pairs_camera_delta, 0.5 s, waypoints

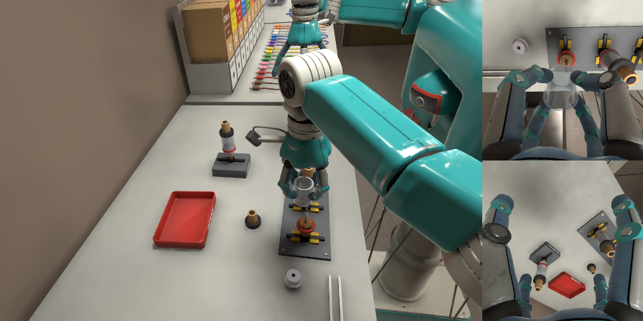R 160 -230 749, 10 77 63, -16 63 -76, 126, tips 0 -73 123, 72 0 123, 0 72 123, -72 0 123. L 116 49 540, 10 77 63, -54 -49 69, 31, tips 0 21 123, 24 0 123, 0 -23 123, -21 0 123. Base. Camera 564, -10 -77 -63

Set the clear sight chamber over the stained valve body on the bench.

R: position x=+0 y=+0 z=+0 | L: position x=-99 y=+22 z=-15 rotation rx=+0.0 ry=+0.1 rz=-0.1 grip=-15 thumb thumb_x=+0 thumb_y=-17 thumb_z=-8 index index_x=-26 index_y=+0 index_z=-14 middle middle_x=+3 middle_y=+25 middle_z=-13 ring ring_x=+21 ring_y=+0 ring_z=-11 | base forward=+0 left=+0 turn_left=+0.0
